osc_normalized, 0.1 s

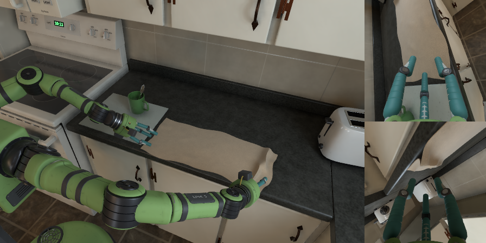R 387 -792 69, 82 -29 -49, 38 92 9, 46. L 436 -349 64, 37 -69 -62, -91 -13 -39, 46. Camera -168 -734 774, 70 28 -66, 39 -92 2

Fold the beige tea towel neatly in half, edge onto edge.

[0.024, -0.020, 0.004, -0.232, 0.173, 0.127, 0.10, 0.000, 0.000, 0.000, 0.000, 0.000, 0.000, 0.09]
